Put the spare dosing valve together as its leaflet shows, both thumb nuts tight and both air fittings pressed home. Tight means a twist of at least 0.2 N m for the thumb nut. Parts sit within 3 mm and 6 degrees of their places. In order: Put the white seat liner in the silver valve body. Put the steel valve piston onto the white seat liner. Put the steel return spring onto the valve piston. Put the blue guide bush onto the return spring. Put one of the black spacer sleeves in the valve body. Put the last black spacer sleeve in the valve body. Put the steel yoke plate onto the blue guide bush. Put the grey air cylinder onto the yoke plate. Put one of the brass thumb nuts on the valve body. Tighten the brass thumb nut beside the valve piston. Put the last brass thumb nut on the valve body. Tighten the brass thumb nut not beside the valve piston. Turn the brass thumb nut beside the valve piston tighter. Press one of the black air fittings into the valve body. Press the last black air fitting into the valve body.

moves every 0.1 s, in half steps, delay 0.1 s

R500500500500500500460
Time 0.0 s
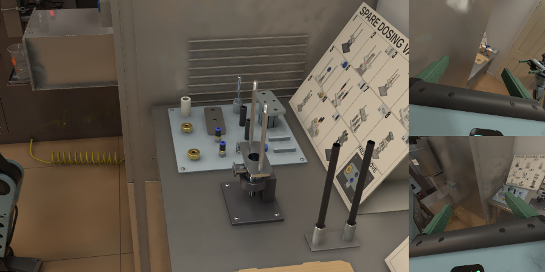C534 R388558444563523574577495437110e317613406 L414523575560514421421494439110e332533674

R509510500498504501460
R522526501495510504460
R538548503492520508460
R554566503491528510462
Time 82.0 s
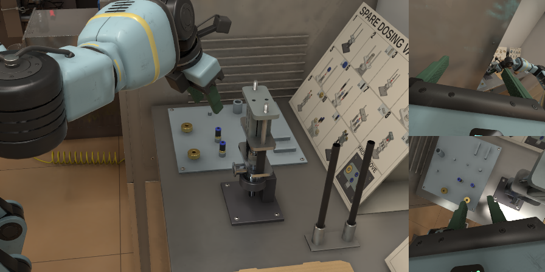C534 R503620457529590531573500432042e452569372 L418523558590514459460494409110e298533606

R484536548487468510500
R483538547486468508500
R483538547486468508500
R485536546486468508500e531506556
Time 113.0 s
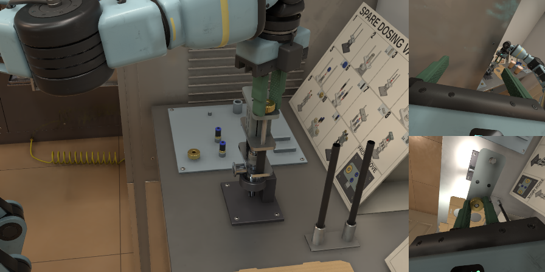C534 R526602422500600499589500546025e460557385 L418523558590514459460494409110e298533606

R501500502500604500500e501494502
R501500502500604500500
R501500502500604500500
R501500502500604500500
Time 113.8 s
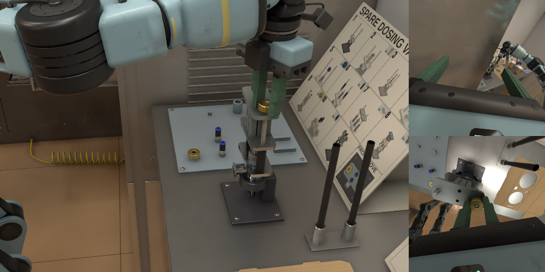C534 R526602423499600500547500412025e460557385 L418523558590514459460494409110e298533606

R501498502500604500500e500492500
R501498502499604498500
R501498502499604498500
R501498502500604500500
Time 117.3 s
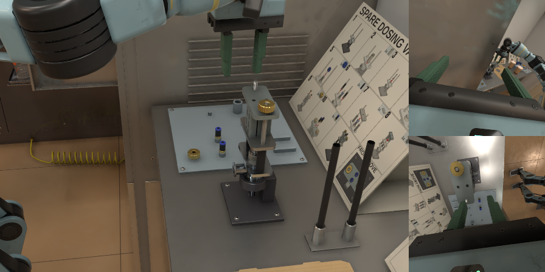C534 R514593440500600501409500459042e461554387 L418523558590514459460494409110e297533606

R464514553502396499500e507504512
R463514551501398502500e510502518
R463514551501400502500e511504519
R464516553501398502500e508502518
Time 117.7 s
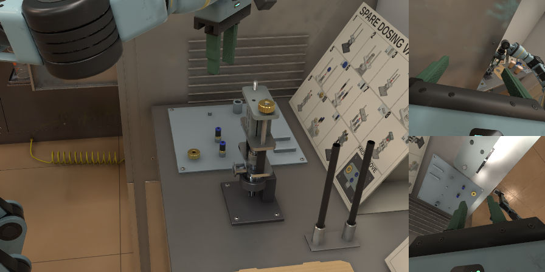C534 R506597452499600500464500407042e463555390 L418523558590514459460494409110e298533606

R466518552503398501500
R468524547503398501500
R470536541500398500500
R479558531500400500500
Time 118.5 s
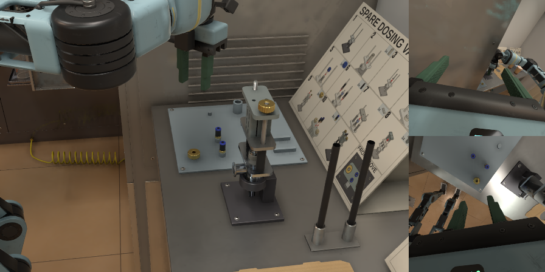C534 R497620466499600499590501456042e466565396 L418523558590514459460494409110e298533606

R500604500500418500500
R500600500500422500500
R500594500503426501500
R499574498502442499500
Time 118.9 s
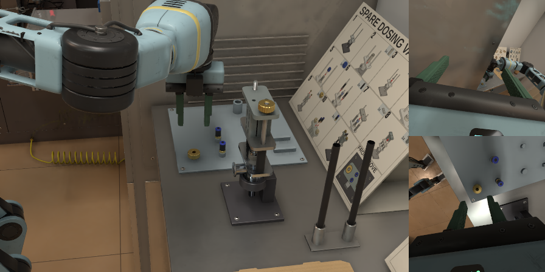C534 R497642466500600499599501514042e466575398 L418523558590514459460494409110e297533606

R500550500500460500500
R500524500500478500500
hold
hold
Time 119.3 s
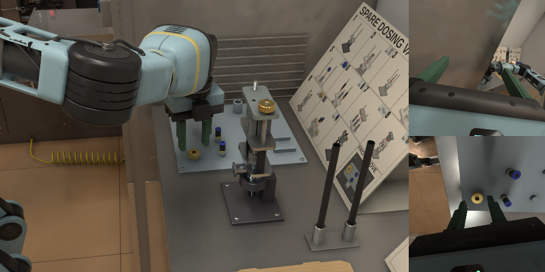C534 R497651466500600499592501540042e466578399 L418523558590514459460494409110e297533606

R500500500
R500504500
R500516500502502499500
R502528499504502498500
R501532497e499508503
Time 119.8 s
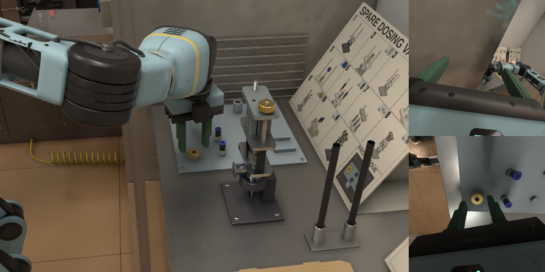C534 R497654466500600500592500539042e465579398 L418523558590514459460494409110e298533606

R502528499
R501516502
hold
R500500500
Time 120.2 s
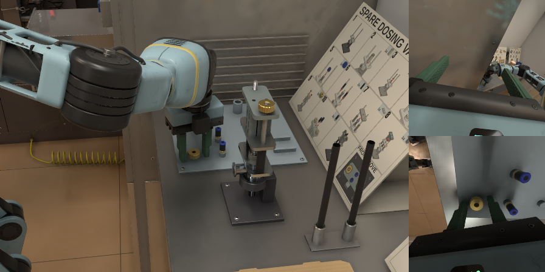C534 R497659466501600500592499539042e465580399 L418523558590514459460494409110e297533606

hold
R500500500500500500460
R500500500500500500460
R500500500500500500465
hold
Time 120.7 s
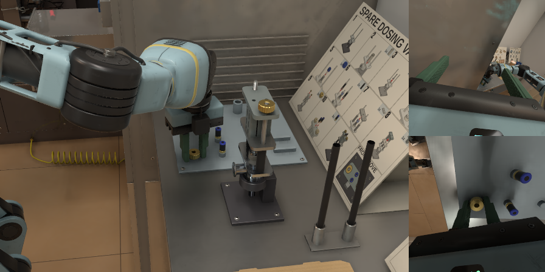C534 R497659466501600501592499539025e465580399 L418523558590514459460494409110e297533606

hold
hold
R500478500
R502452499500498500500
R511428495500490500500
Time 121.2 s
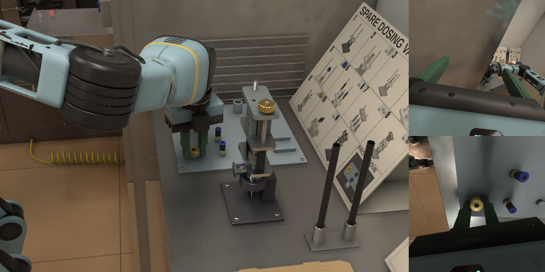C534 R497654466501600501592499539025e465578398 L418523558590514459460494409110e297533606

R522418490500482500500
R532418488500472500500
R539424483500464500500
R543428484500462500500
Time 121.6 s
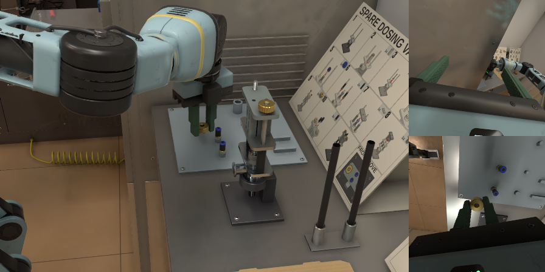C534 R503636463501600501582499557025e465571396 L418523558590514459460494409110e297533606

R545428483500462500500
R545428483500462500500
R545428483500462500500
R542430482500462500500
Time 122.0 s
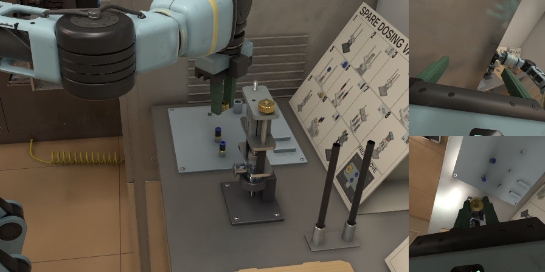C534 R513621459501600501563499578025e466565397 L418523558590514459460494409110e297533606

R542428482500462500500e504464514
R543428484500462500500
R545428483500462500500
R545430483500462500500
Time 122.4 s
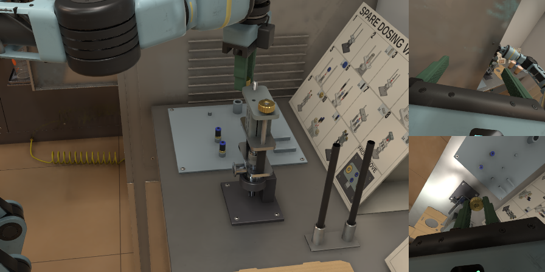C534 R522605455500600502539498592025e467557401 L418523558590514459460494409110e297533606

R543428484499460498500
R543428484499462498500
R544428481500462500500
R545430483500462500500
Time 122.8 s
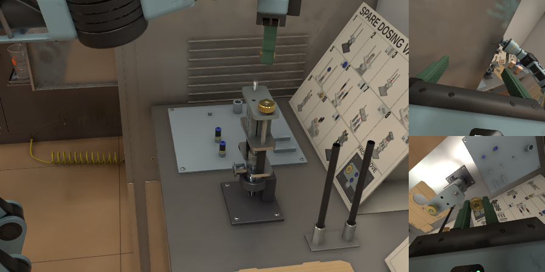C534 R532589451500600502510498599025e468550409 L418523558590514459460494409110e297533606

R540436482499462498500
R524462481499460498500
R503494477497462499500
R482534478498470501500
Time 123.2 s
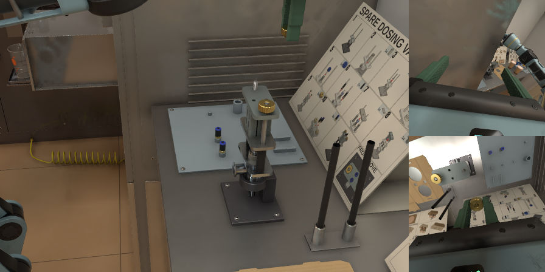C534 R537581447500600501482499598025e469546416 L418523558590514459460494409110e297533606

R465562480500476500500
R462566484502480499500
R468550488503486501500
R480530494501492502500
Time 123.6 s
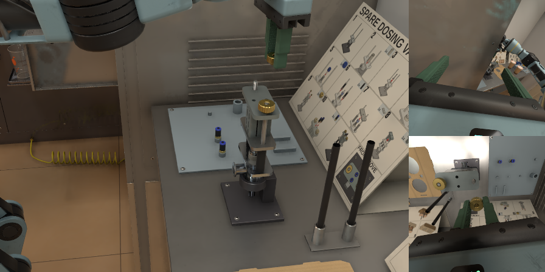C534 R530593443500600501467499594025e467553401 L418523558590514459460494409110e297533606

hold
R498502501
hold
hold
R492500497
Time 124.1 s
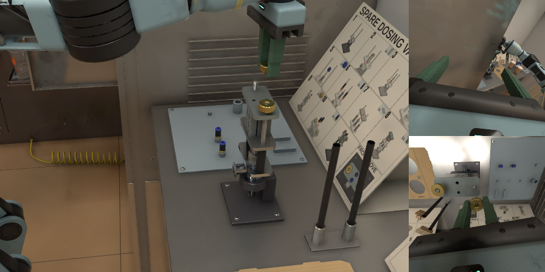C534 R529595443500600501466499594025e466554400 L418523558590514459460494409110e297533606

R477500492499500498500
R472504490
R479508492
R489514496498500501500
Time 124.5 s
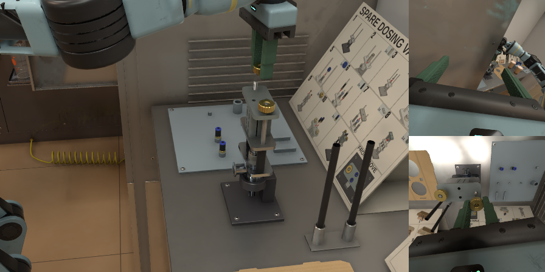C534 R524596442501600501466500594025e464555394 L418523558590514459460494409110e297533606

R497514499
R500514500
R500512500
R500512500
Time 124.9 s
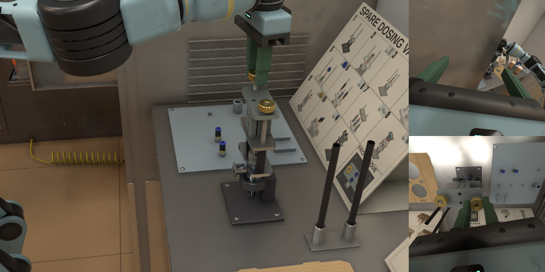C534 R524599441501600500466500594025e464556393 L418523558590514459460494409110e297533606

R500514500
R500512500
hold
hold
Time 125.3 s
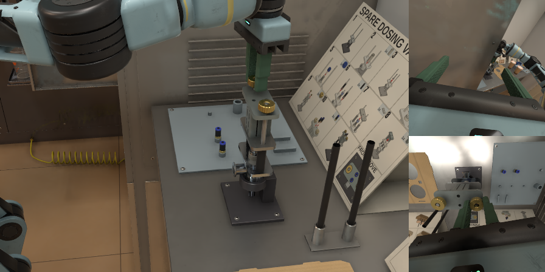C534 R524601442500600500466500594025e464557393 L418523558590514459460494409110e297533606

hold
R497500499500506500500
R497500499500544500500e498492496
R497500499500584500500
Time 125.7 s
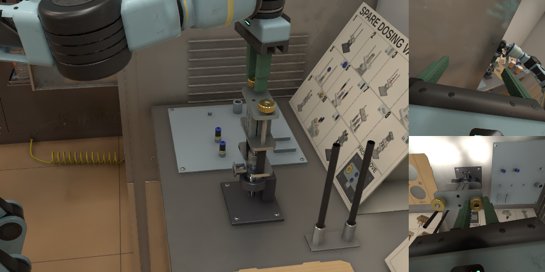C534 R524601442501600500479500598025e464556393 L418523558590514459460494409110e298533606

R497500499499604498500
R497500499498608501500
R498500501498608501500
R498500501498608501500
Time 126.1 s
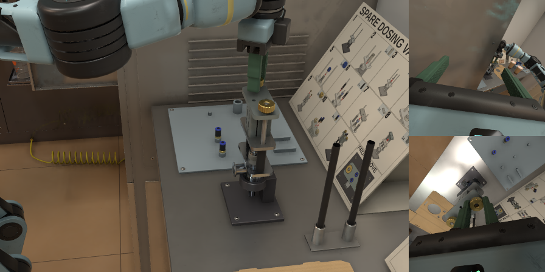C534 R524601441501600500555500584025e464556393 L418523558590514459460494409110e298533606

R498500501498606501500
R498500501498606501500e499494503
R498500501498608501500
R499500503498608501500
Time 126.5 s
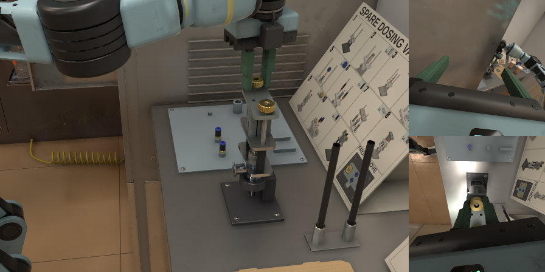C534 R523601441500600500598500519025e464556393 L418523558590514459460494409110e297533606

R499500503498608501500
R501500502498606501500
R501500502500606500500
R501500502499608498500e499494498
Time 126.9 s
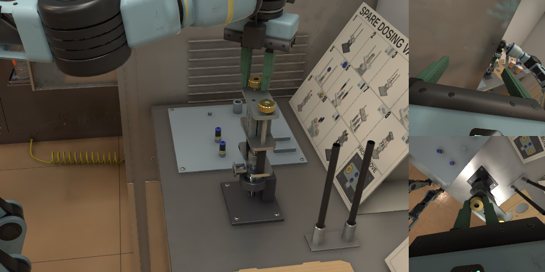C534 R523601441499600500582501442025e464556393 L418523558590514459460494409110e297533606

R501500502499608498500
R503500501499608498500
R503500501497608499500
R503500501497608499500
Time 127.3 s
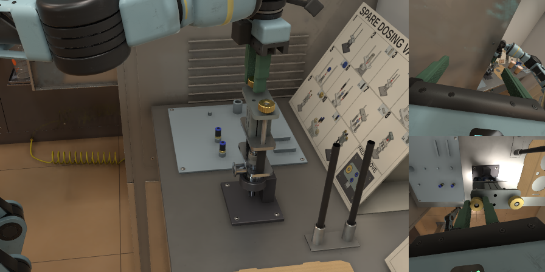C534 R523601441499600501515501401025e464555393 L417523558590514459460494409110e297533606

R503500501497606499500
R503500501497606499500e497492499
R502500499497608499500
R502500499497608499500
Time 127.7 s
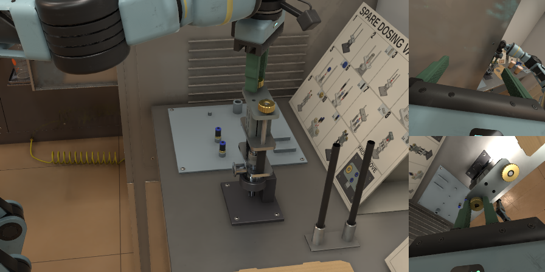C534 R523601442500600501439501420025e464555393 L418523558590514459460494409110e297533606

R502500499498608501500
R502500499498608501500
R502500499498608501500
R501500497498608501500
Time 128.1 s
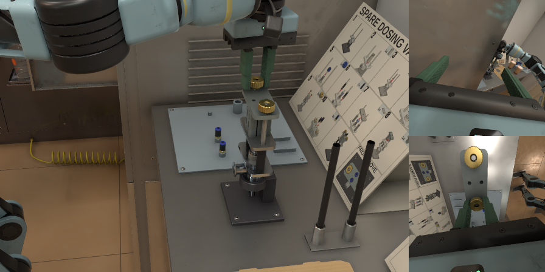C534 R523601442500600501401500489025e464555393 L418523558590514459460494409110e297533606

R501500497498608501500e497490499
R501500497498600501500
R501500497498562501500
R499500498498522501500
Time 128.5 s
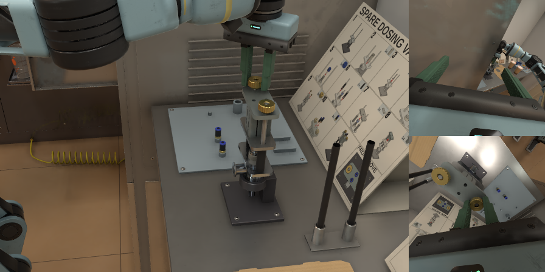C534 R524601442501600501415500553025e464554393 L418523558590514459460494409110e297533606

hold
hold
R499500498500500500510
R499500498500500500509
hold
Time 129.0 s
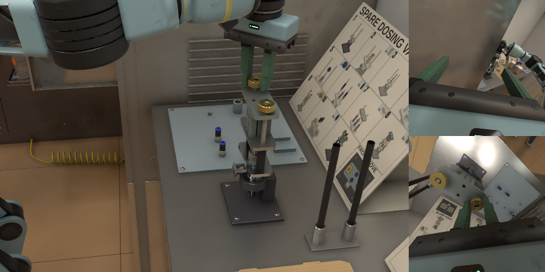C534 R524601442501600501416500555033e464554392 L418523558590514459460494409110e298533606

hold
R500500500498492501500
R500500500500454500500
R500500500500412500500
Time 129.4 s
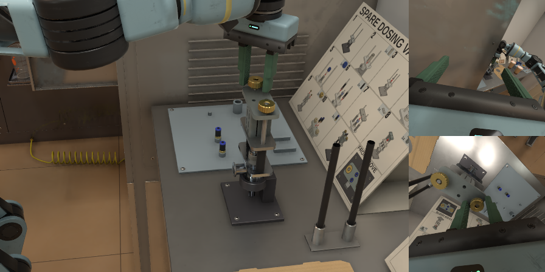C534 R523601441500600500413500549034e464554393 L418523558590514459460494409110e297533606

R500500500500394500500
R501500502501390502500
R500500500501388502500
R498500501502388499500
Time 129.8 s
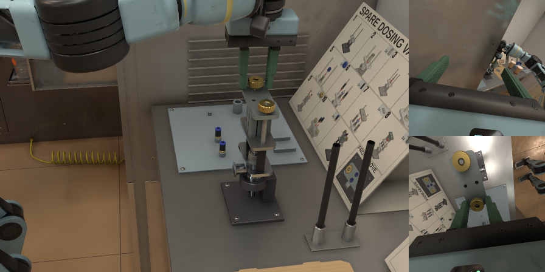C534 R524601441499600501404500473034e464555393 L418523558590514459460494409110e297533606

R498500501502388499500e499496498
R500500500500388500500
R501500502500390500500
R500502500501388502500
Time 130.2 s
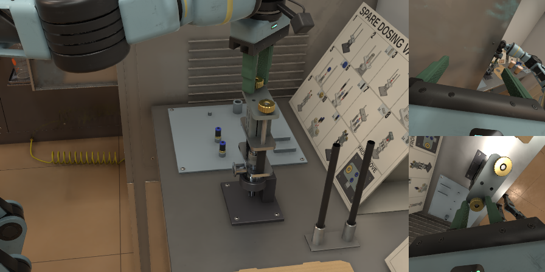C534 R523601442500600500456500410034e464555393 L418523558590514459460494409110e298533606

R500500500503388501500
R500500500502390499500
R499500498500390500500
R500500500500388500500e501496502
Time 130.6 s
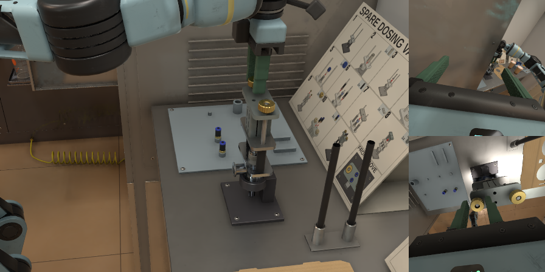C534 R523601442499600500537500407034e464556393 L418523558590514459460494409110e298533606

R501500502501388502500
R500500500501390502500
R501500497502390499500
R501500497502390499500
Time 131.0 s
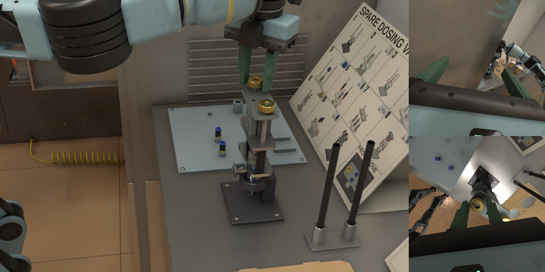C534 R523601442499600499593500464034e464556393 L418523558590514459460494409110e298533606

R500500500501388502500
R501500502501390502500
R501500502500388500500e497496497
R500500500502388499500
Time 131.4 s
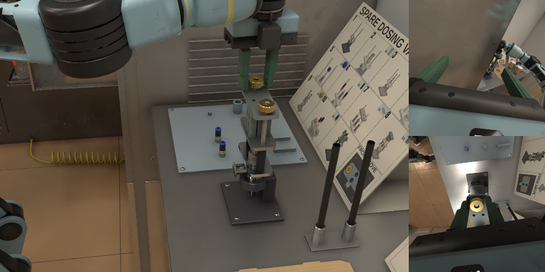C534 R524601442500600499589500546034e464556393 L418523558590514459460494409110e297533606

R500500500503390501500
R500502500501390502500
R500500500500390500500
R500500500500388500500
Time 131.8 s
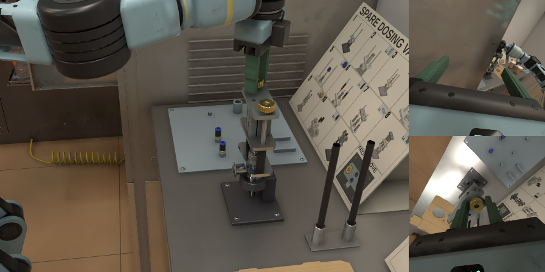C534 R524601442500600500526500596034e464557393 L418523558590514459460494409110e297533606

R500500500500388500500e499496498
R500500500500396500500
R500500500500436500500
R500500500500478500500
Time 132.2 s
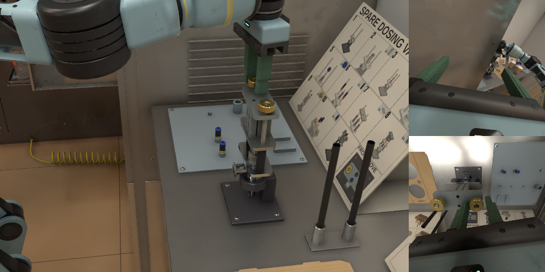C534 R524601442501600500451501587034e464557393 L418523558590514459460494409110e298533606

R500500500500496500500
hold
R500500500
R500500500500502500466
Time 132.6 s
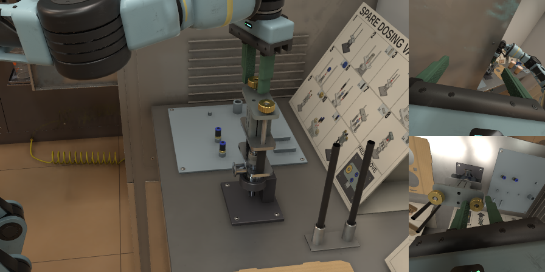C534 R524601442501600500448501585034e464557393 L418523558590514459460494409110e298533606

hold
hold
hold
R500500500500506500500
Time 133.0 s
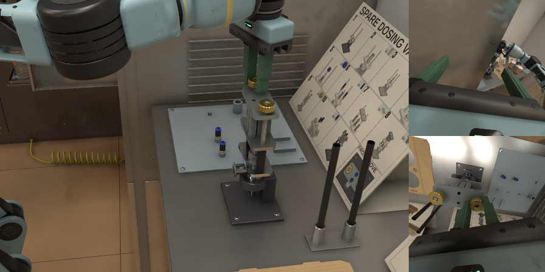C534 R524601442501600500448501586025e464557393 L418523558590514459460494409110e298533606

R500500500500546500500
R500500500500588500500
R500500500500606500500
R500500500500610500500
